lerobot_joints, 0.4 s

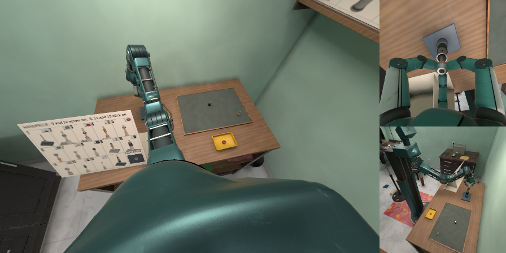R joints 2 56 75 20 -95 156, 668 23 997, 0 0 -100, -86 -51 -1, 22, tips 0 -21 136, 15 9 136, -16 9 136. Torso joints 614. Base. Camera 98 -25 1493, 48 -19 -86, -36 -93 0
{"j1.pos": 1.5, "j2.pos": 55.7, "j3.pos": 74.9, "j4.pos": 20.3, "j5.pos": -94.5, "j6.pos": 156.0, "grip.pos": 15, "thumb_x.pos": 0.0, "thumb_y.pos": -21.0, "thumb_z.pos": 135.6, "index_x.pos": 15.4, "index_y.pos": 8.9, "index_z.pos": 136.0, "middle_x.pos": -16.2, "middle_y.pos": 9.4, "middle_z.pos": 135.7, "t1.pos": 613.7, "forward.pos": 0.0, "left.pos": 0.0, "turn_left.pos": 0.0}

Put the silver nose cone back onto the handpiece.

{"j1.pos": 1.6, "j2.pos": 53.4, "j3.pos": 74.7, "j4.pos": 20.4, "j5.pos": -92.2, "j6.pos": 155.1, "grip.pos": 5, "thumb_x.pos": 0.0, "thumb_y.pos": -13.1, "thumb_z.pos": 131.6, "index_x.pos": 3.4, "index_y.pos": -0.1, "index_z.pos": 127.0, "middle_x.pos": -5.3, "middle_y.pos": 2.4, "middle_z.pos": 127.7, "t1.pos": 613.7, "forward.pos": 0.0, "left.pos": 0.2, "turn_left.pos": 0.0}
